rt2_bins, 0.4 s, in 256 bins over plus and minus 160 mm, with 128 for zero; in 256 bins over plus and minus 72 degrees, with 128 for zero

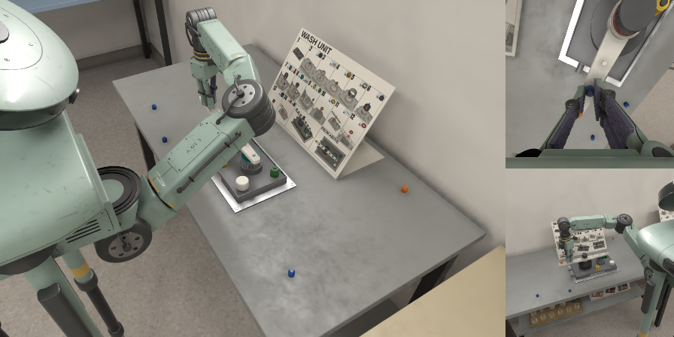R 614 386 133, 2 0 -100, -91 -42 -1, 13. Base. Camera 214 -572 824, 36 63 -69, 87 -50 0

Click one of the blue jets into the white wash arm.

0 128 128 123 128 130 128 236 128 128 128
